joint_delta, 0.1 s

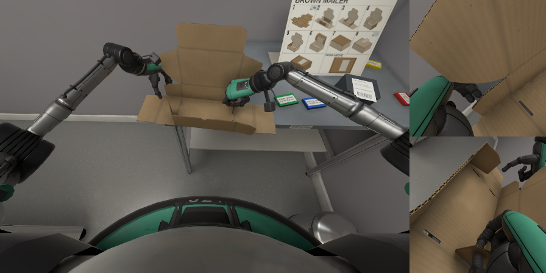R joints 52 45 -63 92 82 -52 -53, 507 -112 37, 23 -2 -97, 13 99 1, 0, tips 16 35 106, 20 49 107, 7 45 59, -10 43 56, -22 42 51. L joints 47 37 -45 81 57 -62 15, 579 171 54, -14 -17 -98, -95 29 9, 67, tips 15 -6 124, 24 -88 125, 6 -88 125, -10 -40 66, -22 -39 60. Torso joints 324. Base. Head 0 57. Camera 87 2 514, 50 0 -87, 0 -100 0

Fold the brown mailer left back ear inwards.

R490491497472518501475500t504520487i504484487m500499504r500500500l500500500 L504495499492500500496500t500500500i500500500m500500500r500500500l500500500 B500500500
